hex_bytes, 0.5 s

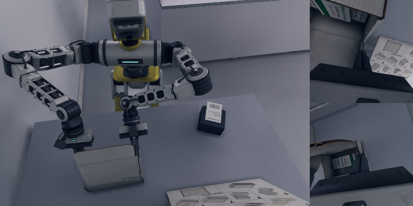R -267 716 235, 6 85 -52, -99 1 -10, 2. L -64 746 270, 15 54 -83, 98 1 19, 2. Base. Camera 887, 1 82 57, 100 -1 0

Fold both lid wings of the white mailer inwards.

74A85385B855A1F6B4C1E89F83D8418D65DF90DFFF800800800
